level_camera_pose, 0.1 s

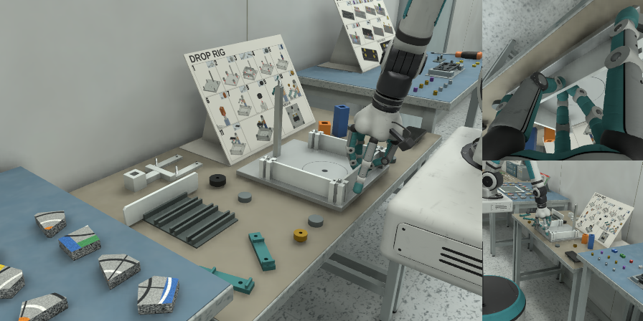R 272 415 861, -16 98 13, -78 -21 59, 2, tips 0 -6 144, 97 -32 142, 6 9 148, -6 9 148, -89 -29 145. Base. Camera 471, 0 42 91, 100 0 0
R568604465484598513422479559002t500500500i500500500m500500500r500500500l500500500 B500500500

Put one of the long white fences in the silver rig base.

R568605465484598513422479559013t500524480i502499498m490480486r511479484
